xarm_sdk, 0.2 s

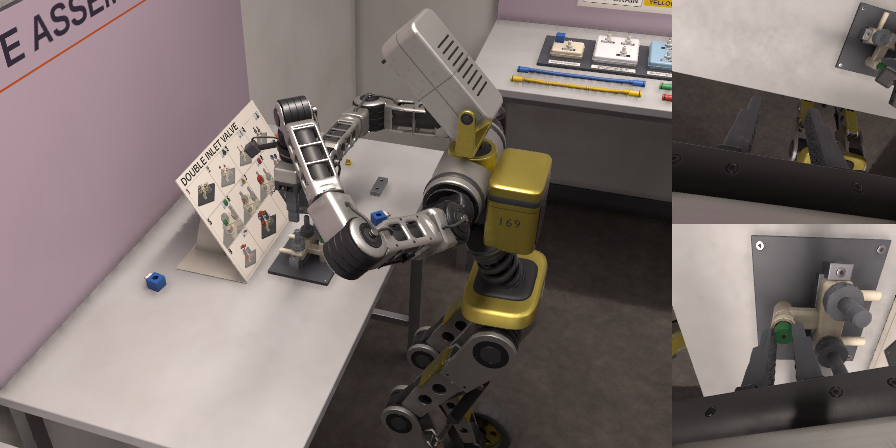R 368 65 86, 0 0 -100, 96 27 0, 18. L 321 299 324, 0 0 -100, 1 -100 0, 44. Base. Camera -211 1453 1190, 30 -76 -58, -94 -35 -2
right.set_servo_cartesian([367.7, 64.6, 85.8, 179.9, 0.2, 105.4])
right.set_gripper_position(137)
left.set_servo_cartesian([320.9, 299.4, 323.6, 180.0, -0.3, 0.6])
left.set_gripper_position(340)
base.move(0.0, 0.0, 0.0)

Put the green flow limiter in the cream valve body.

right.set_servo_cartesian([368.3, 65.4, 85.0, 179.9, 0.2, 105.4])
right.set_gripper_position(0)
